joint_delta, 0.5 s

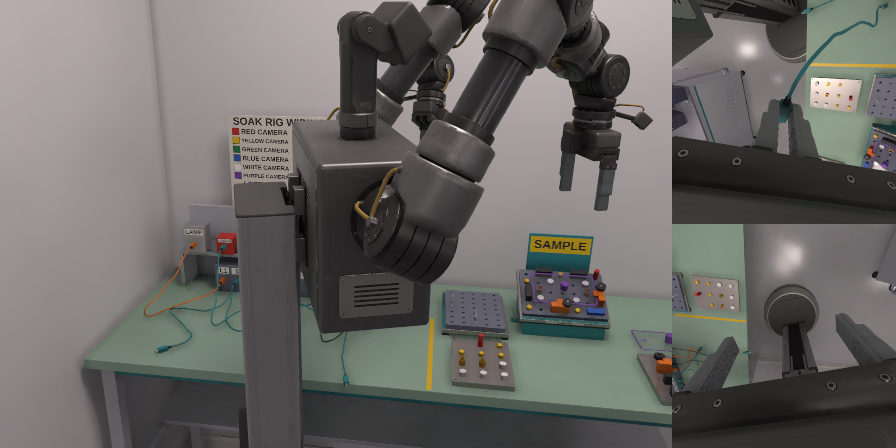R joints 153 -4 -135 101 -28 54 -161, 456 -29 559, 0 0 -100, 0 -100 0, 110. L joints 145 -12 102 133 68 59 119, 282 357 540, -18 -37 -91, 55 73 -40, 12. Torso joints 919. Base. Camera -160 -1023 883, 16 93 -33, 99 -17 0

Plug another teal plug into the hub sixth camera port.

R500500500500500499500500 L549567378519443636547488 B500500500
